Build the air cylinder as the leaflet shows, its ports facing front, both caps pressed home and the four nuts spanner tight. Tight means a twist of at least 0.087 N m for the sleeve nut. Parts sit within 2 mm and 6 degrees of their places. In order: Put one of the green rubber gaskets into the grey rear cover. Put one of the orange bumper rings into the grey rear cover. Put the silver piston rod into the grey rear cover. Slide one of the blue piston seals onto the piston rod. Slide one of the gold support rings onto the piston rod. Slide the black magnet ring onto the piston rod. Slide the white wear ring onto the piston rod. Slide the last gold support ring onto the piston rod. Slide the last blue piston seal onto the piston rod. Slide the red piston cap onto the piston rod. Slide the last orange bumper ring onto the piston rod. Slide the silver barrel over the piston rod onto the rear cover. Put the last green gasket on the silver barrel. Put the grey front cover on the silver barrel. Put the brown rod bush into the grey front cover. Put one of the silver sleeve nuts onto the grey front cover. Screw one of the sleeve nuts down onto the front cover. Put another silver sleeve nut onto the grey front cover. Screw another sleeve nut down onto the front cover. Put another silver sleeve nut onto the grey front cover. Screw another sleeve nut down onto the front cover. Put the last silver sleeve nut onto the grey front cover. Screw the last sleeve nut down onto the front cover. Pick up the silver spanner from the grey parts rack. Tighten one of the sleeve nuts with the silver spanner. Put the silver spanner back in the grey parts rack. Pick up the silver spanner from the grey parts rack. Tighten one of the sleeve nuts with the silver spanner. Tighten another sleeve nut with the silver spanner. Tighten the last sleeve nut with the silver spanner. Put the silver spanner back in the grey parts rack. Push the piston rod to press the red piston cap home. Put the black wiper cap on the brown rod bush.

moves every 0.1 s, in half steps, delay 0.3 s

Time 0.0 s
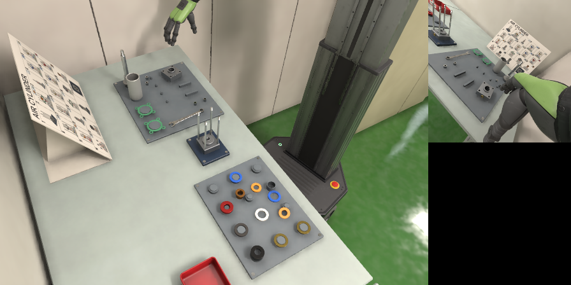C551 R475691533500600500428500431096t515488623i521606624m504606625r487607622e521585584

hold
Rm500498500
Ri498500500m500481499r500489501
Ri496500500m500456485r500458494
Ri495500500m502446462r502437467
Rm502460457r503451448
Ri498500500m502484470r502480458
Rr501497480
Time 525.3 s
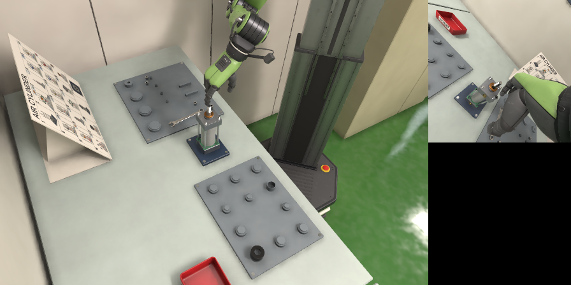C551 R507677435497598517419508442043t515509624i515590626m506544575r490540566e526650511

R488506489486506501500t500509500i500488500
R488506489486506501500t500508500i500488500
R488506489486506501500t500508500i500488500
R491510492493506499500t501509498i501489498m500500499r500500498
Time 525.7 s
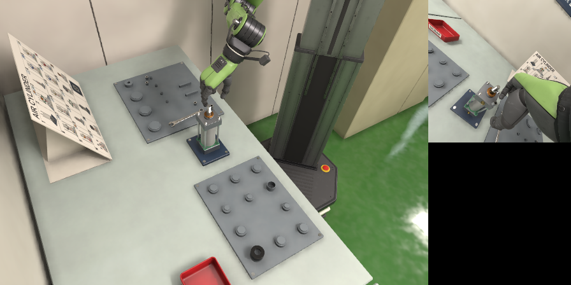C551 R504678432497600507416501446024t515521625i515576626m506544575r490540566e525649514

R497514497500504497500t500501500i500497500m500500499r500500499
R501514499500504497500t501507498i501491498
R500510500501502499500t502518494i503481494m500500497r500500498
Rt500503499i500497499m500500501r500500501
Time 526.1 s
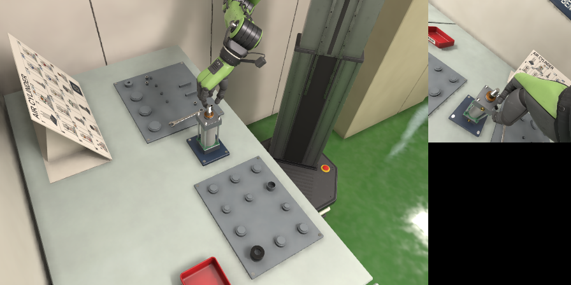C551 R503680430499600502414500449008t515530624i516563625m506544574r490540565e524648515

Rt499493502i499507501
Rt499491503i498509502
Rt499494502
R501500499t500503501i500498501
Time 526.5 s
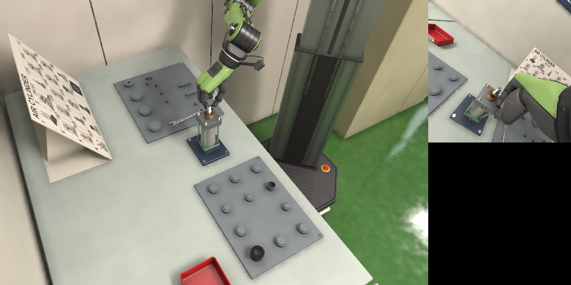C551 R502682430499600502413501450003t515534623i516560624m506543574r490540566e525649514

Rt500508500i500494500
Ri501493500
Rt500507499i501493499
Rt500506500i501493500
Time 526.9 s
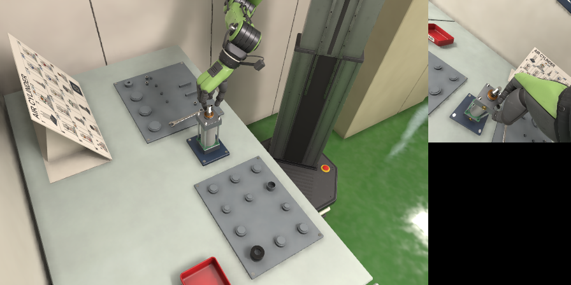C551 R503682430499600502413501450006t515532625i515563626m506544575r490540566e525649514

Rt500501499i500497499
Rt501506497i501492497m500500499r500500499
Rt501512495i502487494m500500497r500500497
Rt502515495i503485494
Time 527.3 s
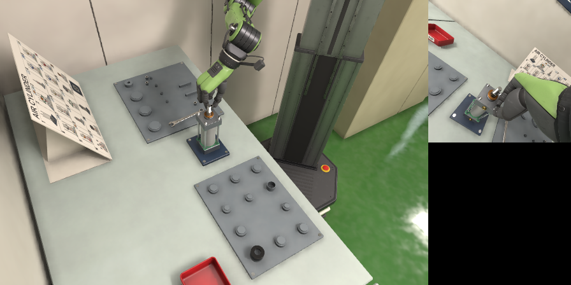C551 R503682430499600502413501450000t515537625i516559627m506544575r490540566e525649514

Rm500500497r500500497
Rm500500497r500500497
Rm500500497
Rt502513495m500500497r500500497
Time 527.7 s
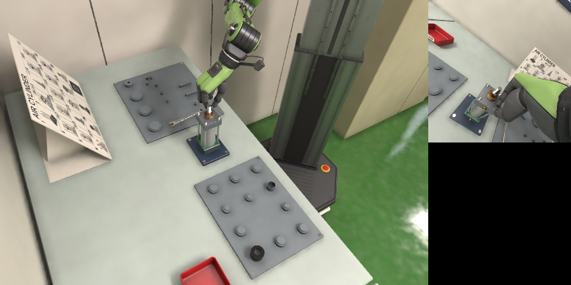C551 R503682430499600502413501450000t515538624i517557625m506544572r490540563e525649514

hold
Rm500500497r500501497
hold
Rm500500497r500501498
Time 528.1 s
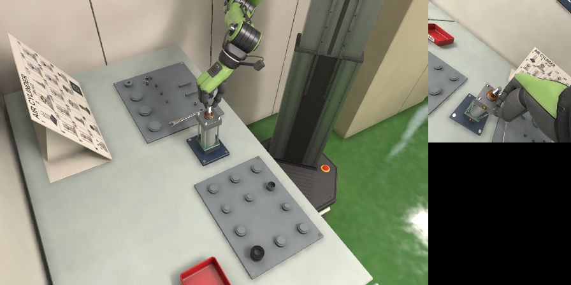C551 R503682430499600502413501450000t515538624i517557625m506544568r490540559e525649514

hold
Rm500501498r500501499
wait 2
R503498500497510497500
R501498501495518493500
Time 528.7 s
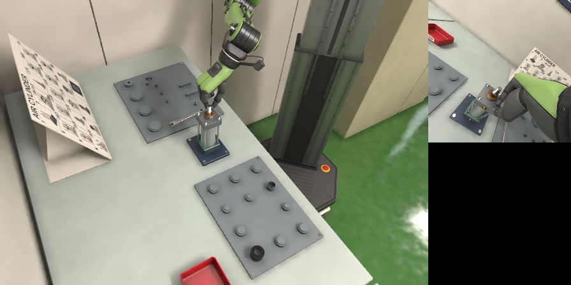C551 R502682430499600502413501450000t515538624i517557625m507545564r490542556e525649514

R500498500494526492500
R500498500492532490500
R501500501491536489500t503514495m500500499r500501499
R500500503491538489500
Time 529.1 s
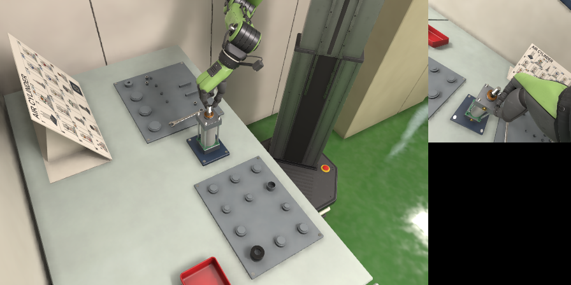C551 R502682430503600499408503460000t515538624i517557625m507545564r490542556e525649513

R500500503491538489500
R500500503491536492500
R501500501494522495500
hold
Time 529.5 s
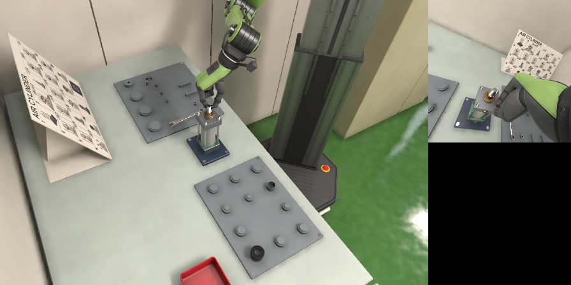C551 R503682430510599491401508485000t515538624i517558625m507545563r490543556e526650511

hold
R501500501497516497500t504514495
R501500501493532493500
R501500501491538492500
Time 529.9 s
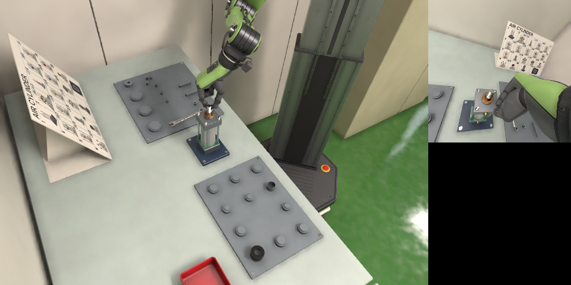C551 R503682430511599487401510495000t515538624i517557625m507545563r490543556e526650510

R503500500491538492500
R503500500493538493500
R503500503493538493500
R504500501493538493500
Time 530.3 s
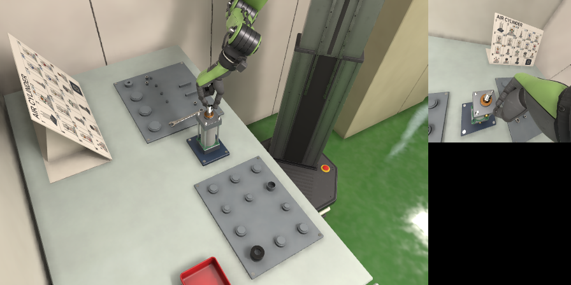C551 R503682430512597479402515515000t516537624i517557625m507545563r490543556e526651509

R504500501493538493500
R504500501494532495500
R504500501496524496500
R503500500499514499500
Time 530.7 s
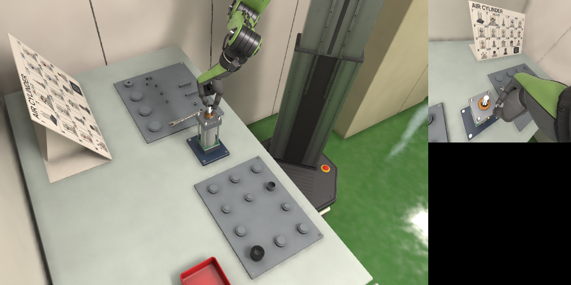C551 R503682430509595470413522543000t516537624i517558625m507545563r490543556e528652505

hold
R503500500500500500500
hold
Rt502511497i501490497
